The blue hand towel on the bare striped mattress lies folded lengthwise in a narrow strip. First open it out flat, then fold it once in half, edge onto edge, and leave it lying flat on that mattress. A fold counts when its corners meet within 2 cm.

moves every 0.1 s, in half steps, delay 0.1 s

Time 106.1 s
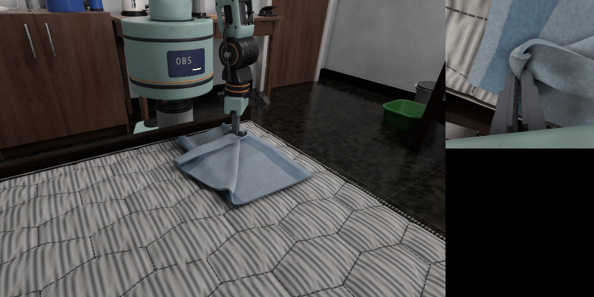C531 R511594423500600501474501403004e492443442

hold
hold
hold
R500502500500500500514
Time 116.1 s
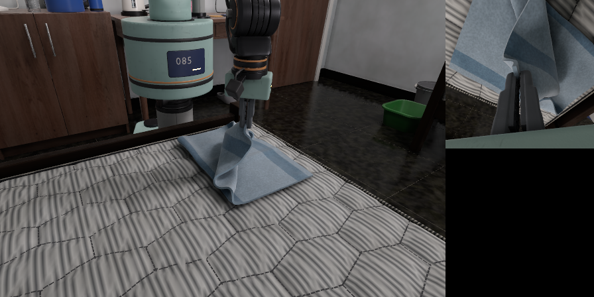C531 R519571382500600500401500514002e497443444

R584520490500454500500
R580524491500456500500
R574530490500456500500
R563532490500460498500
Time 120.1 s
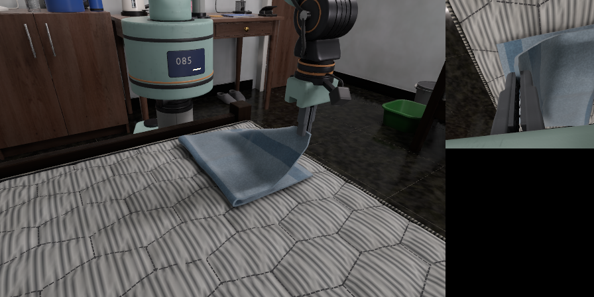C531 R543570375500600500415500447002e502457442

R507516505
R515532511
R522552518
R525558519
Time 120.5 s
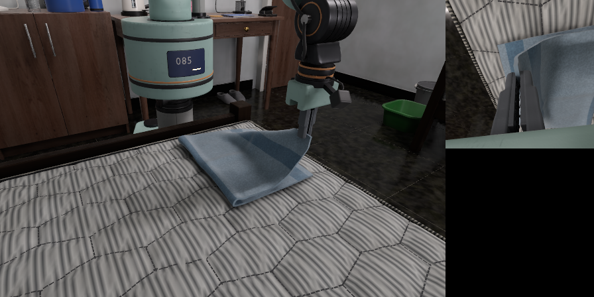C531 R545573376500600500415500447002e503461442

R524562517
R520562514
R510558510
R503554503
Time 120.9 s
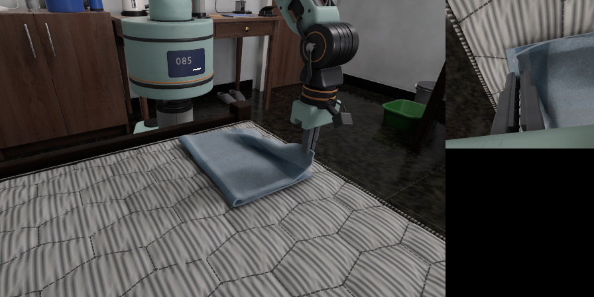C531 R549585379500600500415500447002e506470442

R500548498
R497540497
R496524499
hold
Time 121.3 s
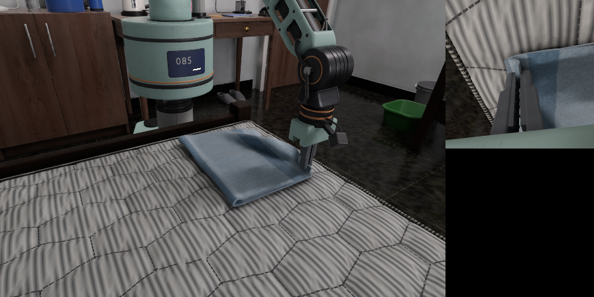C531 R549593378500600500415500447002e507477442

R498502500
hold
hold
hold
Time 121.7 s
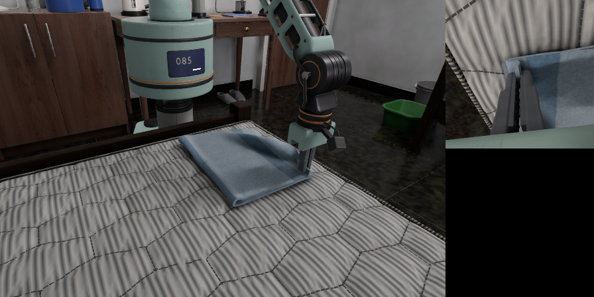C531 R548594378500600500415500447002e506477442

hold
R500498500500500500515
hold
hold
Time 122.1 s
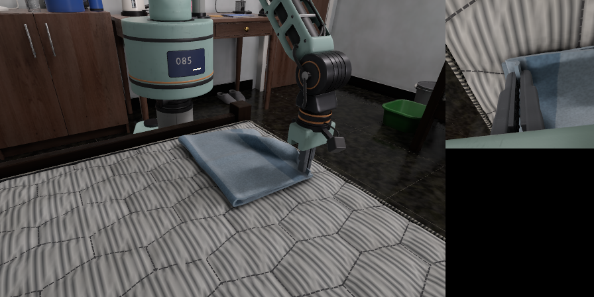C531 R548594378500600500415500447002e506477442

hold
hold
hold
R500498502500500500529
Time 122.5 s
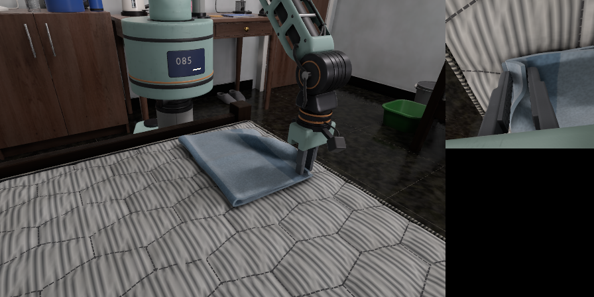C531 R549594378500600500415500447017e506477442

R500484502
R500468500500500500521
R496446499
R497424503500498500504
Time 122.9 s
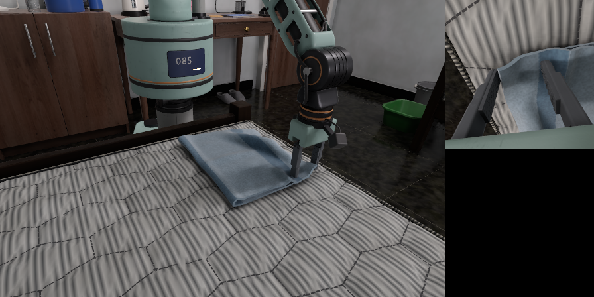C531 R549591378500600500415500447052e506472442

R484414522500490500500
R469420544502480500500
R447444573502470500500
R434466592500462500500
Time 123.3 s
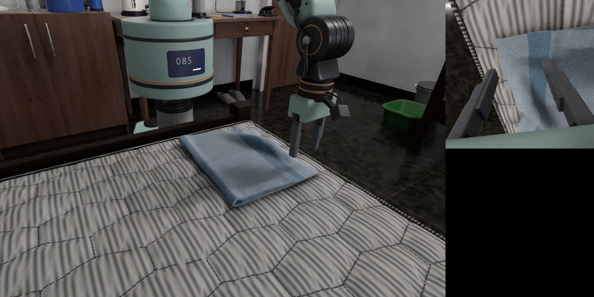C531 R545576383501600500420500440055e503453444

R427484604500456500500
R425488605500454500500
R423488605502456502500
R425488605502456502500
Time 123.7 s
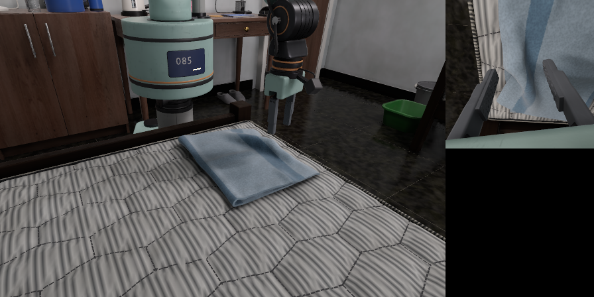C531 R532573402501600499439500421055e496435448

R427488604500456502500
R429490596500460500500
R444492580500468500500
R460494558502476500500
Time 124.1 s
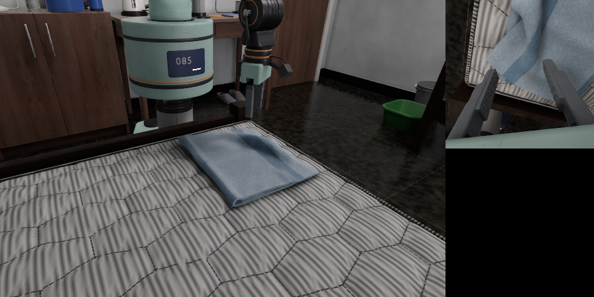C531 R519571420501600499462500408055e491425452

R476496532502486502500
hold
hold
R500500502500500500500
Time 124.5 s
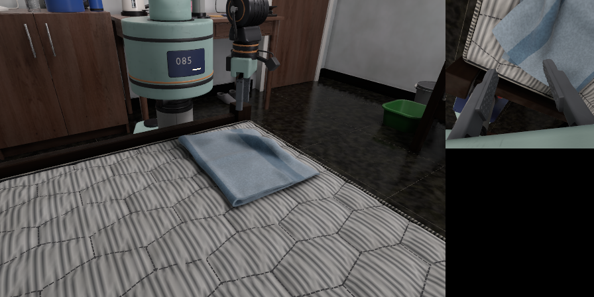C531 R515570426500600500469500405055e490423453

hold
hold
R492504502500508500500
R482508504500518500500
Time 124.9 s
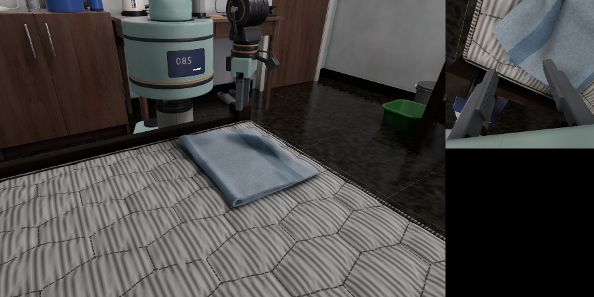C531 R515571426501600500469500405055e490423453

R469512507500530500500
R459516509500538500500
R451518511500542500500
R452520513500544500500
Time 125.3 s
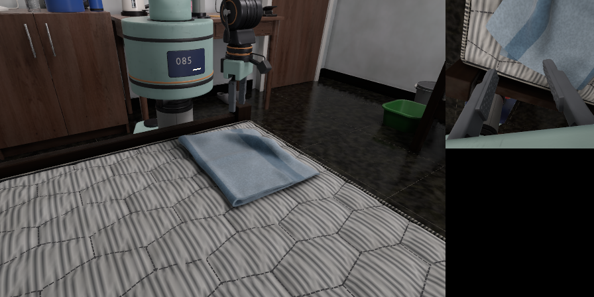C531 R509573427501600500452500412055e489424452

R452520513500546500500
R452520513500546500500
R452518513500544500500
R455518510500542500500
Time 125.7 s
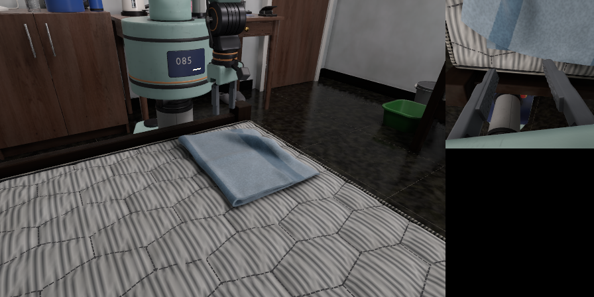C531 R500577429501600500429501430055e487425450

R463514510500534500500
R473510508500524500500
R484504503500514500500
hold
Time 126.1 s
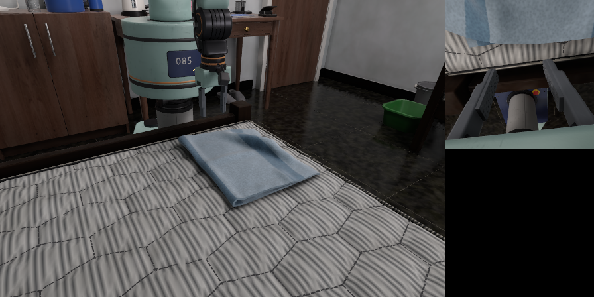C531 R494579431501600500416501445055e485427448

hold
hold
R508502500500492500497
R516502500500484500491
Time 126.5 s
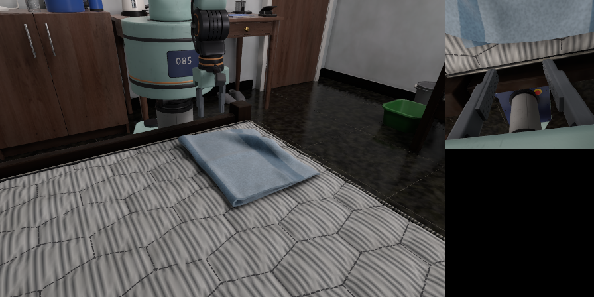C531 R493580431501600500415501447055e485427448

R527506500500472500500
R533506499500466500485
R536508498500460500500
R538508498500458500486
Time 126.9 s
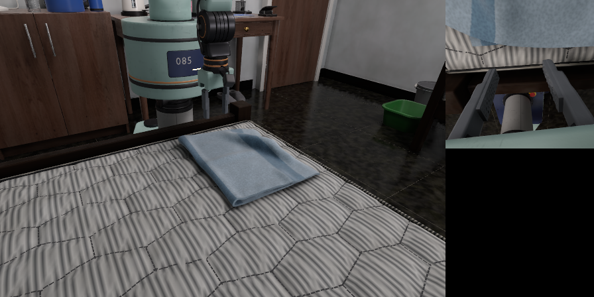C531 R498581431501600500426501433041e488428448

R538508498500456500500
R538508498500456500494
R539508500500456500500
R541508499498458500493
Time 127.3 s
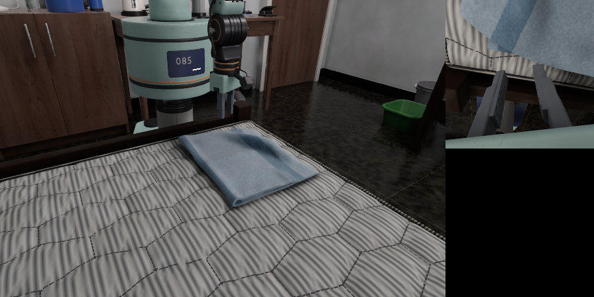C531 R505582430500600501447501415028e492431449

R539510500500458500500
R540508497500458500494
R538508498500456500500
R540508497500456498494
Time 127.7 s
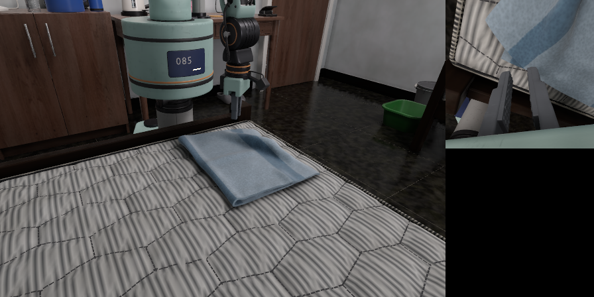C531 R512584430500600501472501404015e495433449

R539508500500456500500
R538510498500458500497
R536510498500460500500
R533514499500462500500
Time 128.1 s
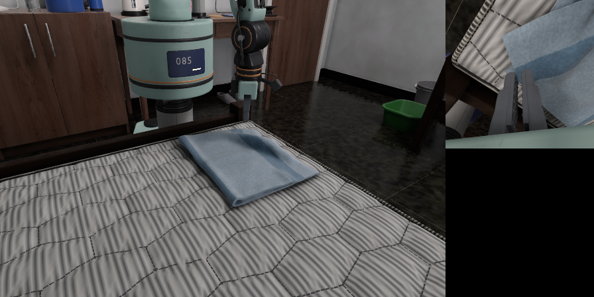C531 R520586430500600501499501400003e498436448

R526524498500464498500
R522536499500468500500
R516540497500476500500
R510538500500484500500
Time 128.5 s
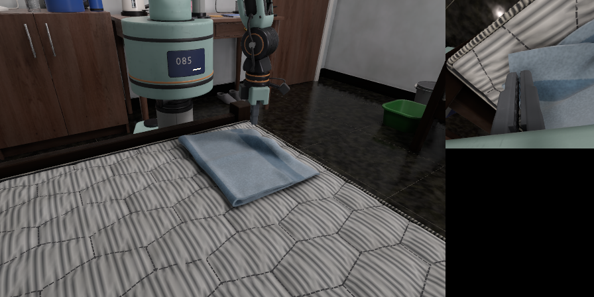C531 R524591429500600501521501402003e500442446

R504532499
R500528502500496498500
R502518510500492498500
R500508520500486500500
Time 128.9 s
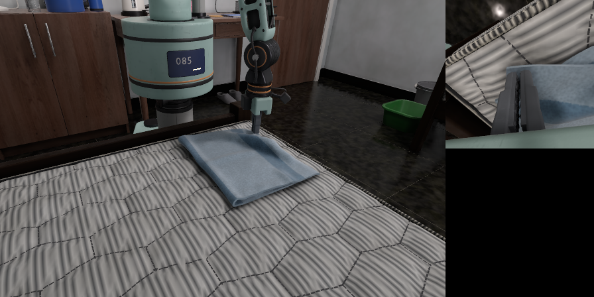C531 R525596429500600501526501404003e501446445

R501502531500480500500
R500502535500476500500
R498502537500474500500
R496502540500472502500
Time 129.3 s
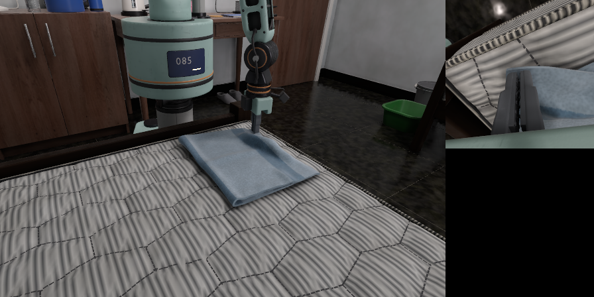C531 R526597434501600500539500408002e504446448

R496502536500472500500
R495502534500476500500
R495502522500484500500
R497502513
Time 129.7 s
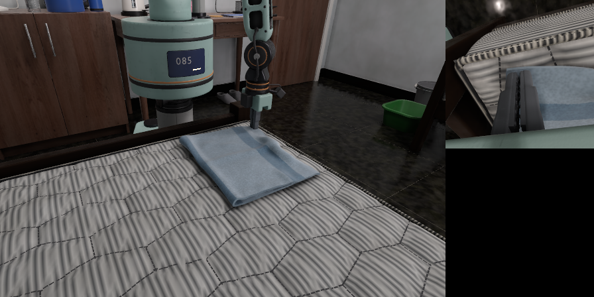C531 R525597440501600500553500415002e507444451

hold
hold
R497484503
R494464499502500502512
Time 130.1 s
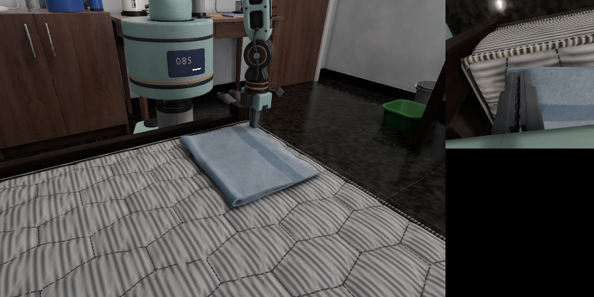C531 R525597440500600500555500417002e508444451

R478446484
R460440468500500500522
R437444448
R420454436500502500508
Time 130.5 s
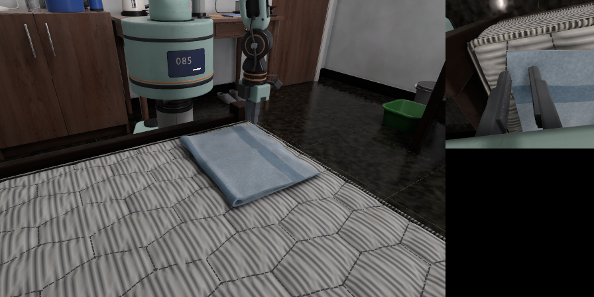C531 R520588437500600500555500417025e497435449

R408470426
R403482423502502500507
R405490423500502500500
R410492426500502500504
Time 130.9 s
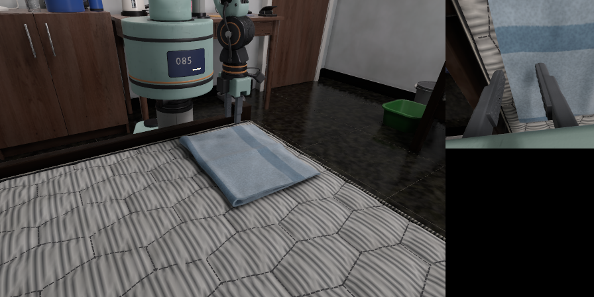C531 R504583423500600501554501416039e477433441

R428494442
R446496459
R471498478
hold
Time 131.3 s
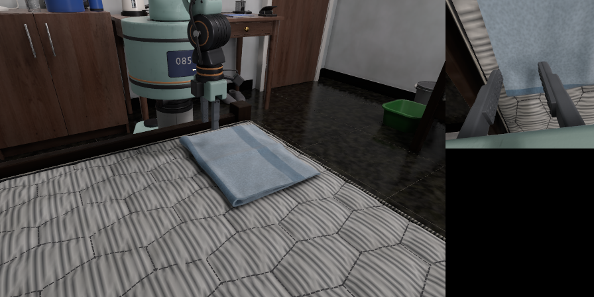C531 R491582413500600501554501416043e465434438

hold
hold
R503520505
R506540509
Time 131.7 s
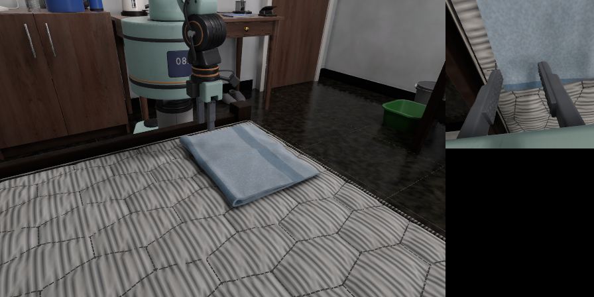C531 R491582413500600501554501416043e464434437

R508550510
R506546507
R503538505
R500532502500500500493
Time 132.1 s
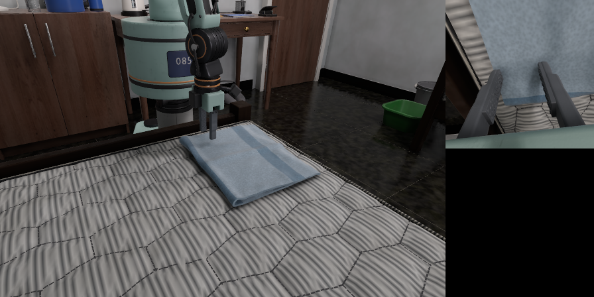C531 R492590414500600501554501416043e470441435

R502520500
R502510498500500500490
R502506498500500500490
R502506498500500500490
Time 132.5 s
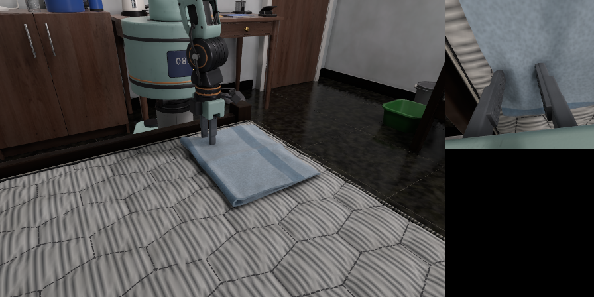C531 R492594414500600501554501416032e471444434

R503506495
R503506495500500500490
R503506495500502500490
R502506498500502500492
